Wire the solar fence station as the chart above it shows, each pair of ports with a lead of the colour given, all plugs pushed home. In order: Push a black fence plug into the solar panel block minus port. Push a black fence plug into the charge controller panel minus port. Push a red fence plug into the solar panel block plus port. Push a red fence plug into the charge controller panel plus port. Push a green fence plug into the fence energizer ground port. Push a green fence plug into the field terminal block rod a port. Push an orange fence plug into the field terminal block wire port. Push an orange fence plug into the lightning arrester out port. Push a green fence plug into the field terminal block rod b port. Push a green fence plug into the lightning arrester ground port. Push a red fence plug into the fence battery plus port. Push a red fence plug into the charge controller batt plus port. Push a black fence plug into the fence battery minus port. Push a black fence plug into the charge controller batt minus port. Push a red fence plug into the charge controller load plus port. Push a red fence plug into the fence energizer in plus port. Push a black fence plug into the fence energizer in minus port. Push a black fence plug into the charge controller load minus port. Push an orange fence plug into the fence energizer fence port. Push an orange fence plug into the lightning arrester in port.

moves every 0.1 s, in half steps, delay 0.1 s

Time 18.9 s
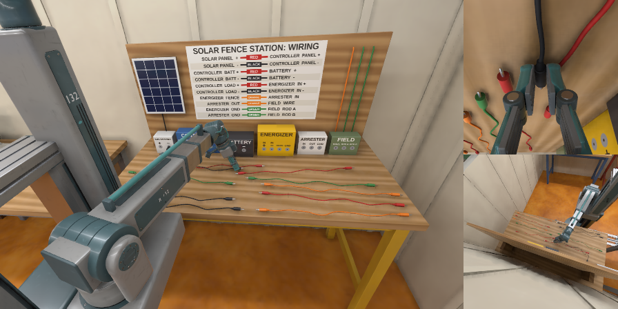C533 R496659471538593502496500600011e466606447

R494472500500492500500
R487444503500484500500
R471422510500472500500
R453418518500462500500
R433436524500456500500
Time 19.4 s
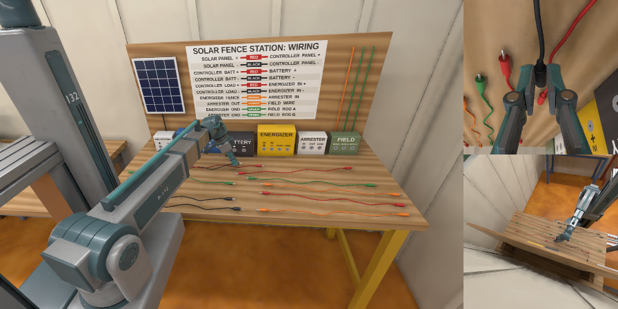C533 R494651472537593506486500599011e465600446

R420458527500452500500
R412480528500452500500
R406490528500452500500
R405496530500452500500
R403496528500452500500
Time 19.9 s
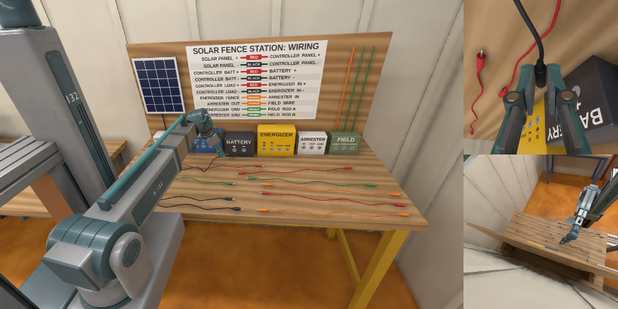C533 R477643478534593517455500589011e453593445

R404498527500452500500
R406498528502452501500
R407496529502452501500
R409496531502452501500
R406496531500452500500
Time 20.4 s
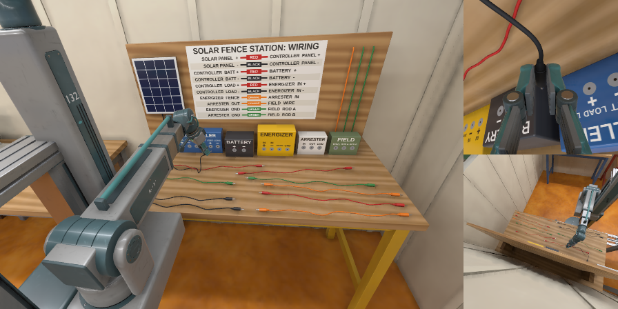C533 R460643483527592527430500571011e440592444

R402500530500450500500
R402500530500450500500
R405502532499452502500
R416508541499452502500
R429516553500452503500
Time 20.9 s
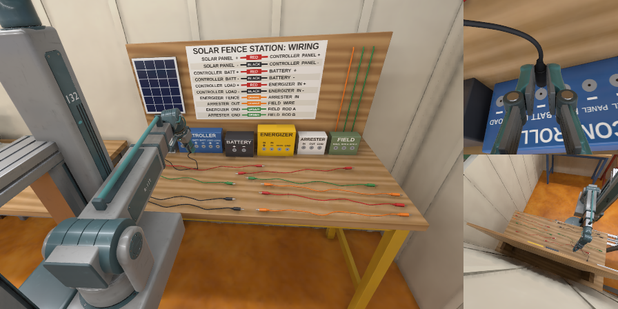C533 R439643490516593534409500541011e429592446

R453526560502458501500
R477532562502464501500
R493532552500474500500
R502526541500482500500
R504518524500490500500
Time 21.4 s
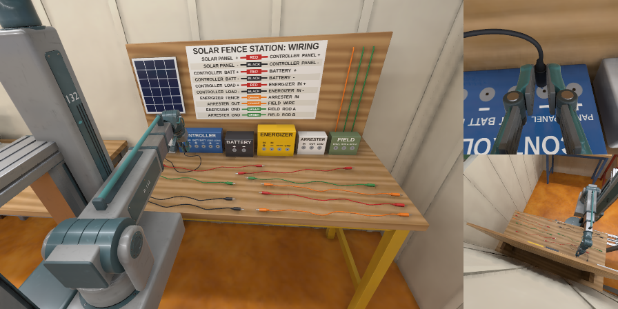C533 R431648502506593537401500515011e426596455

R503508513
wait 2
R500500500
hold
R500500503
R501500508
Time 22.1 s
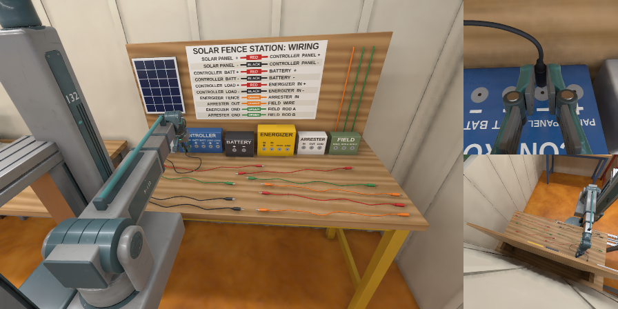C533 R432650504505593538401500512011e427598458

R503500515
R502500520
R502500520
R501500517
R501500514
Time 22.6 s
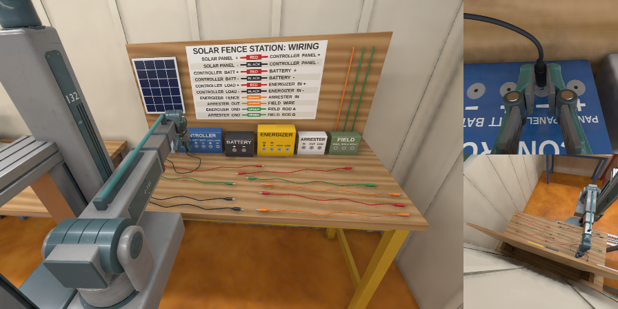C533 R432650507505593537401500513011e428598461

hold
R502500507
hold
hold
R501500508
R503500515
